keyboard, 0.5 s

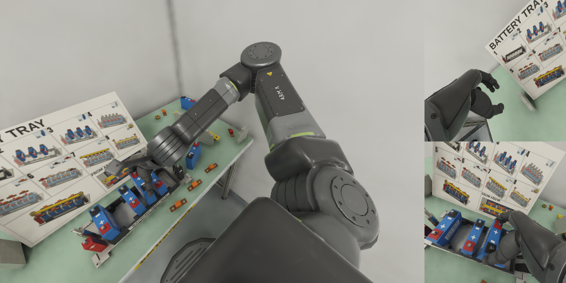R -205 432 208, -18 94 -29, -72 8 69, 90, tips 15 -4 124, 24 101 125, 7 101 125, -10 43 56, -22 42 51. L -541 315 13, 0 100 0, 67 0 -75, 36, tips 15 -21 124, 24 -72 125, 6 -72 126, -10 -40 66, -21 -39 59. Base. Head -42 45. Camera 531, 3 74 67, 100 -5 0

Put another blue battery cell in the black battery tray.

R> d1 f9 s5 i4 q3 l1 x15
